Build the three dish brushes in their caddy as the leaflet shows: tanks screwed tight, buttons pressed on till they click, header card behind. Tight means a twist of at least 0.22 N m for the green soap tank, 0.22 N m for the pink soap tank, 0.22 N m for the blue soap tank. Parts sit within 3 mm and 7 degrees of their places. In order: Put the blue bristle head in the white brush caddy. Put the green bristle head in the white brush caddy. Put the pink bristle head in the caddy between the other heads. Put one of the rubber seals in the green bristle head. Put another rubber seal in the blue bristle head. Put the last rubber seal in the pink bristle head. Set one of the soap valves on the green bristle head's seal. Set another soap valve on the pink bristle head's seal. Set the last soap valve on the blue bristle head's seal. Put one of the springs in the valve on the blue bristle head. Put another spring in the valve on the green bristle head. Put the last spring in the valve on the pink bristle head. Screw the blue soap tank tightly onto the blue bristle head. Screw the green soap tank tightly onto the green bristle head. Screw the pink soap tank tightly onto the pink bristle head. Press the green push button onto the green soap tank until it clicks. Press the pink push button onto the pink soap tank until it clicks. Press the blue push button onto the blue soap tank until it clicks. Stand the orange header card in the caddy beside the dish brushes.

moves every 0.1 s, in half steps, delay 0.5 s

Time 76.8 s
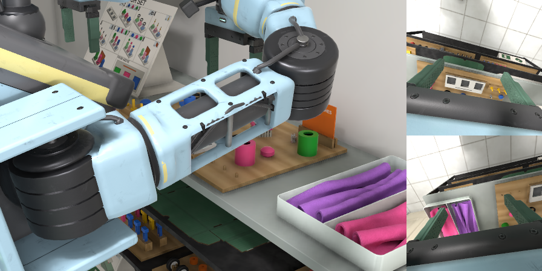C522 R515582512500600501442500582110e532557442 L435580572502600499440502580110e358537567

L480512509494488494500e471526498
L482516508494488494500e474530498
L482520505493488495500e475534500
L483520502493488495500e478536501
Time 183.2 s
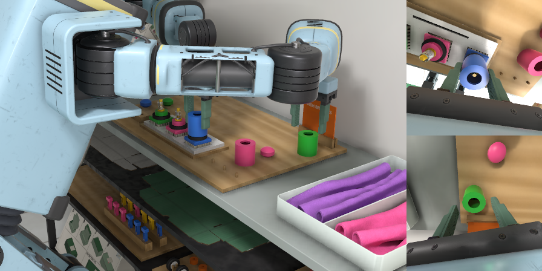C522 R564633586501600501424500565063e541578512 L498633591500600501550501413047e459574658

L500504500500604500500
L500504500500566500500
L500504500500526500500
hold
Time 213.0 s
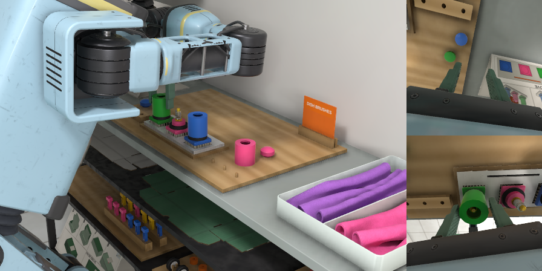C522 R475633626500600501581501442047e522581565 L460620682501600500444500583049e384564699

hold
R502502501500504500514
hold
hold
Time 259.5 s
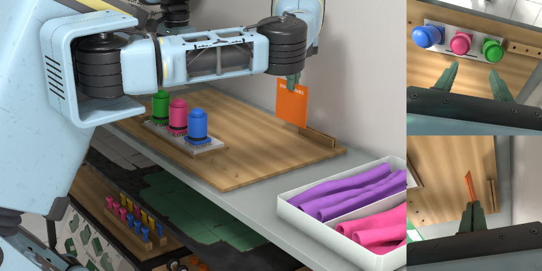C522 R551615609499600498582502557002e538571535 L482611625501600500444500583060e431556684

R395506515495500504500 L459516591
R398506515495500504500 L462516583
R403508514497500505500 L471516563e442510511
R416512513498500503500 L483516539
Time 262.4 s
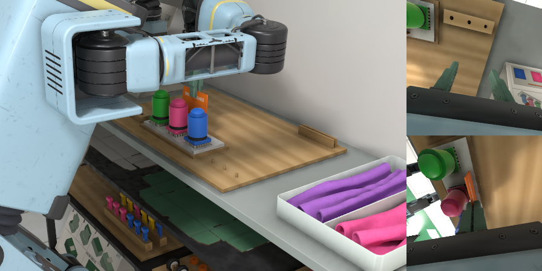C522 R497624617496600493583508555002e532576552 L464617667501600500444500583060e394564698

R497504493
R498502496501500498500
R500500500500502500500
R500500500
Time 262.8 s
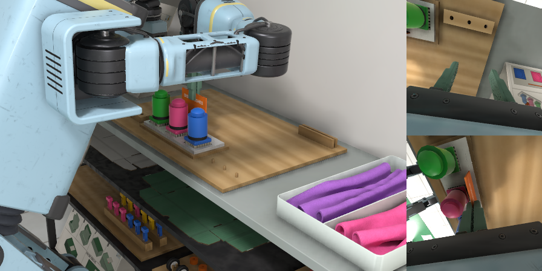C522 R496625616499600499583502555002e533576548 L464617667501600500444500583060e394564699

R500500500499500502515
R500500500500500500510
hold
R501488498
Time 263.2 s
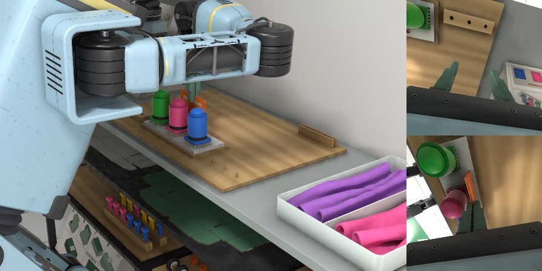C522 R496626615500600501583499555002e534576547 L464617667501600500444500583060e394564698

R502470497500500500533
R516456480
R536454454
R550460435
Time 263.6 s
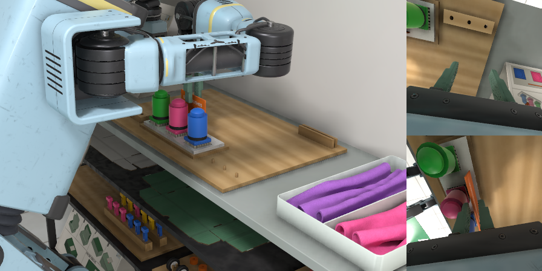C522 R496626615500600501583499555017e534576547 L464617667501600500444500583060e394564698

R556464429
R556468429
R557470428
R555476431e510486415
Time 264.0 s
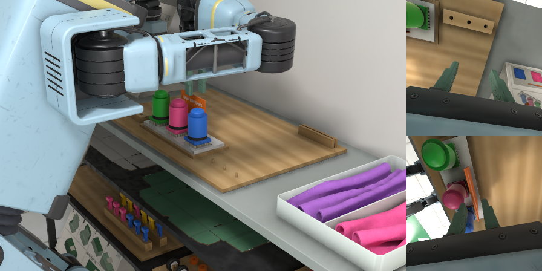C522 R499618610500600502583499555043e536572542 L464617667501600500444500583060e394564698

R553480434
R542488446
R529498464
R516502480
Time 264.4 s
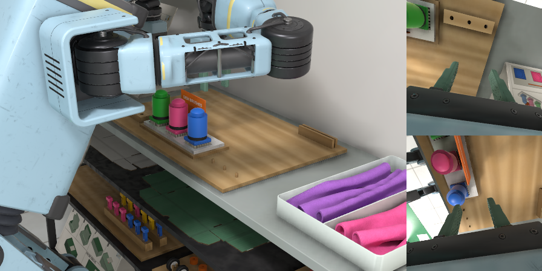C522 R512611594500600502583499555050e541570523 L464617667501600500444500583060e394564698

hold
R500500500498500499500
hold
hold
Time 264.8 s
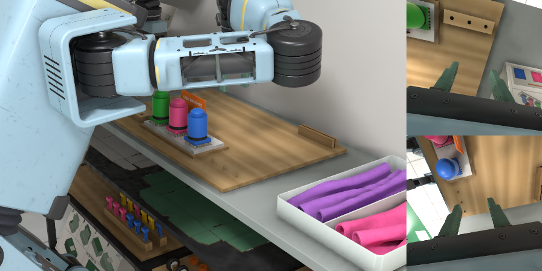C522 R521608583500600502583499555050e541569509 L464617667501600500444500583060e394564698

hold
hold
hold
hold
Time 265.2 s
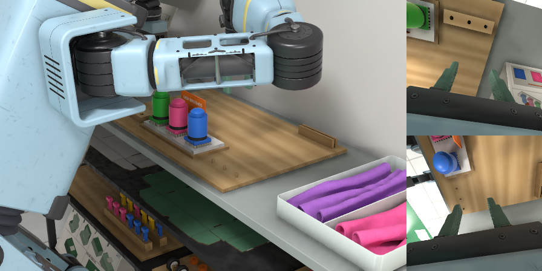C522 R522608582500600501583499555050e541569508 L464617667501600500444500583060e394564698

hold
hold
hold
hold
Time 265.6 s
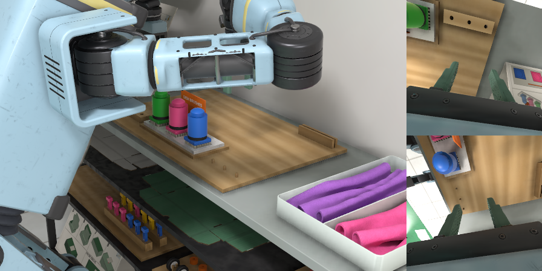C522 R522608582500600501583499555050e541569508 L464617667501600500444500583060e394564698

hold
hold
hold
hold
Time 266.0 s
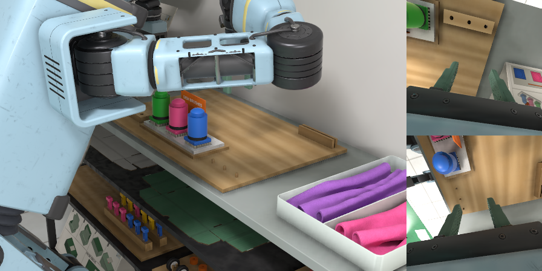C522 R522608582500600501583499555050e541569508 L464617667501600500444500583060e394564698

done
